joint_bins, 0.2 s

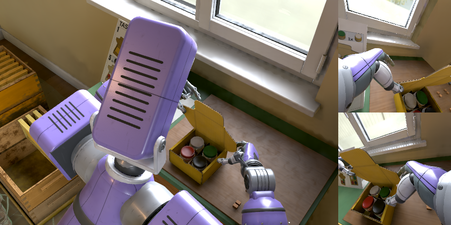R joints 52 34 -35 120 47 -56 61, 477 11 146, -8 76 -64, 99 11 0, 46, tips 15 5 124, 15 88 125, 7 43 74, -10 40 66. L joints 38 42 6 107 75 -65 32, 529 242 172, 9 -76 -64, -99 -11 0, 47, tips 15 -4 125, 15 -88 126, 6 -43 74, -10 -40 66. Torso joints 413. Base. Camera -141 -379 1071, 47 51 -72, 74 -67 0

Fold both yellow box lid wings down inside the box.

126 129 128 129 127 128 128 118 128 128 128 128 128 128 128 128 128 128 128 128 128 128 128 128 128 128 128 122 128 128 128 128 128 128 128 128 128 128 128 128 128 128 128 128
